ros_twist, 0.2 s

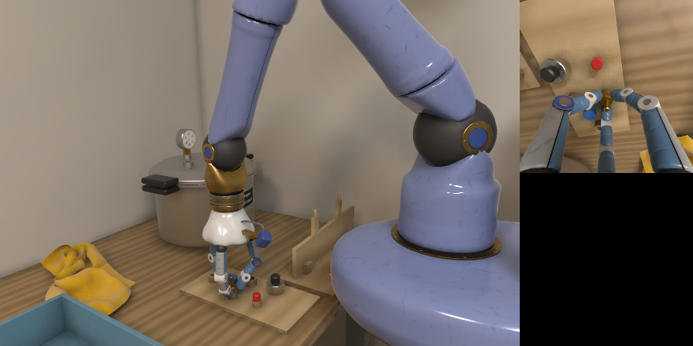R 410 56 34, 0 0 -100, 83 55 0, 16, tips 0 -15 147, 15 8 147, -14 8 146. Base. Camera 127 661 413, 33 -91 -25, -94 -34 -3

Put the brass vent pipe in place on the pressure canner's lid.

twist: {linear: {x: -0.001, y: 0.001, z: -0.005}, angular: {x: 0.00, y: 0.00, z: 0.00}}
gripper: {position: 0.000}
thumb: {thumb_x: 0.000, thumb_y: 0.040, thumb_z: -0.019}
index: {index_x: -0.051, index_y: -0.026, index_z: -0.031}
middle: {middle_x: 0.050, middle_y: -0.030, middle_z: -0.029}
cmd_vel: {linear: {x: 0.000, y: 0.000}, angular: {z: 0.00}}
